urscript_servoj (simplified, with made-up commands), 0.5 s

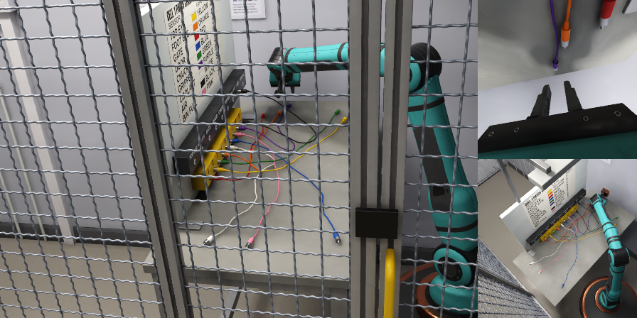R joints 15 15 88 -39 54 68, 844 -330 85, 28 -60 -75, 91 41 1, 27. Camera -253 1452 901, 54 -70 -47, -82 -57 -9
servoj([0.2640, 0.2655, 1.5434, -0.6868, 0.9340, 1.1904])
rq_move(193)

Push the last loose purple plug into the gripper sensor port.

servoj([0.2600, 0.3515, 1.4928, -0.7565, 1.0451, 1.3966])
